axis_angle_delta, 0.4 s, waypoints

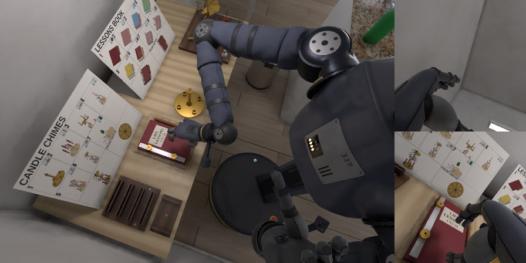R 424 -197 126, 16 -7 -99, 82 -54 17, 52, tips 15 13 124, 24 80 126, 6 81 125, -10 40 66, -22 39 59. L 319 82 620, 16 -70 70, -3 -71 -70, 96, tips 15 12 123, 21 -106 124, 4 -106 125, -13 -107 122, -28 -104 102. Camera 462 64 898, -12 -35 -93, -98 20 6

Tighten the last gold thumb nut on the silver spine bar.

right position: -1.6 -1.6 2.2; rotation: -0.21 -0.23 0.95 15.4; gripper: 5.2; thumb: 0.0 0.0 0.0; index: 0.0 0.0 0.0; middle: 0.0 0.0 0.0; ring: 0.0 -0.1 -0.1; little: 0.0 0.0 0.0
left position: 0.0 0.0 0.0
